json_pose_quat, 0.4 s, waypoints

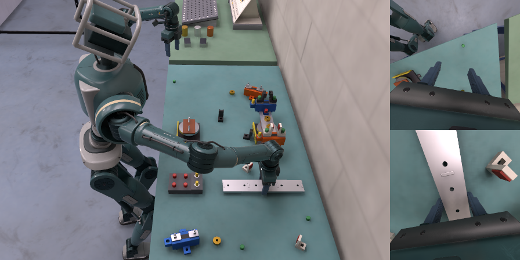R 551 -396 19, -1 0 -100, 24 97 -1, 56. L 342 339 229, 1 0 -100, 74 68 0, 64. Base. Camera 71 -1084 1110, 19 68 -70, 97 -25 2
{"right": {"position": [0.551, -0.396, 0.019], "rotation": [0.003, -0.122, -0.993, 0.003], "gripper": 0.056}, "left": {"position": [0.342, 0.339, 0.229], "rotation": [0.004, 0.403, 0.915, 0.000], "gripper": 0.064}, "base": [0.000, 0.000, 0.000]}

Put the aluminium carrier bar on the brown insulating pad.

{"right": {"position": [0.532, -0.349, 0.079], "rotation": [0.004, -0.197, -0.980, 0.003], "gripper": 0.046}, "left": {"rotation": [0.005, 0.403, 0.915, 0.000]}}
